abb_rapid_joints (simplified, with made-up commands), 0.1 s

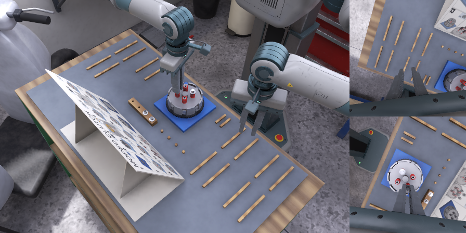R joints 81 17 -84 110 -97 96 165, 506 9 116, 0 0 -100, 95 31 0, 10. L joints 82 57 -76 126 90 -98 98, 488 288 160, 0 0 -100, 50 -87 0, 24. Torso joints 739. Camera 976 531 909, -39 -45 -81, -75 66 -1
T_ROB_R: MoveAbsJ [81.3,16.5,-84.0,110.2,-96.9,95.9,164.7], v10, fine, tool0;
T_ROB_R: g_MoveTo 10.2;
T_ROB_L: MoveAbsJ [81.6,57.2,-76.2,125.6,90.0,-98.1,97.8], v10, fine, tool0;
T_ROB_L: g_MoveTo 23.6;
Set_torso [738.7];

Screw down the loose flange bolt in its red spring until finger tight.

T_ROB_R: MoveAbsJ [81.3,16.5,-84.0,110.1,-96.9,96.0,165.2], v10, fine, tool0;
T_ROB_R: g_MoveTo 0.5;
